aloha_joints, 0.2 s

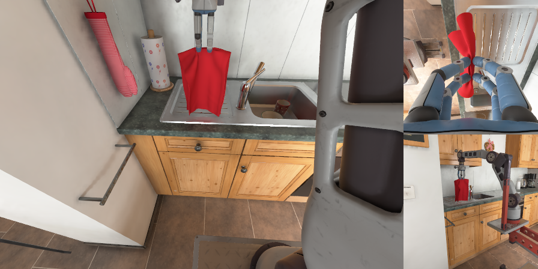R joints -22 23 64 -1 89 22, 868 216 1151, 8 1 -100, 100 0 8, 3, tips 18 -7 146, 18 12 147, -18 11 147, -18 -8 146. Torso joints 284. Base. Camera 328 195 1260, 72 4 -69, 6 -100 0
[-0.384, 0.393, 1.122, -0.025, 1.546, 0.380, 0.02, 0.018, -0.007, 0.146, 0.018, 0.012, 0.147, -0.018, 0.011, 0.147, -0.018, -0.008, 0.146, 0.284, 0.000, 0.000, 0.000]

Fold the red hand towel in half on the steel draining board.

[-0.422, 0.261, 1.308, -0.027, 1.498, 0.419, 0.00, 0.018, 0.010, 0.137, 0.018, -0.015, 0.133, -0.018, -0.014, 0.133, -0.018, 0.017, 0.133, 0.284, 0.000, 0.000, 0.000]
